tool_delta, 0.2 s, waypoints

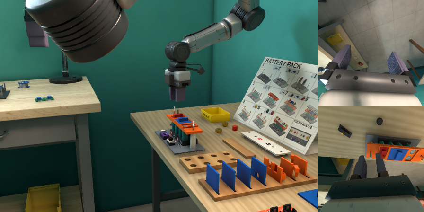R 65 297 1202, 0 100 0, 55 0 -84, 26. L -229 45 715, 0 100 0, -23 0 -97, 94. Base. Camera 439, 0 26 96, 100 1 0

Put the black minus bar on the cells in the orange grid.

R537434535500500441502 L500500500 B500500500
